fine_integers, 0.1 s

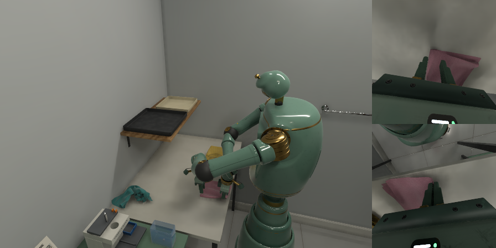R 278 107 35, 12 -8 -99, -2 100 -8, 2. L 408 108 54, -7 -5 -100, 3 -100 4, 30. Base. Camera 109 1150 1010, 31 -85 -43, -94 -33 -3
27785,10739,3462,-435,30232,-1243,215,40756,10831,5441,30943,372,-1157,3039,0,0,0

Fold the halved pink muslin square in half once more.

27775,10648,3123,-437,30380,-1086,411,40790,10840,5547,30978,373,-1119,3039,-2,-18,-1
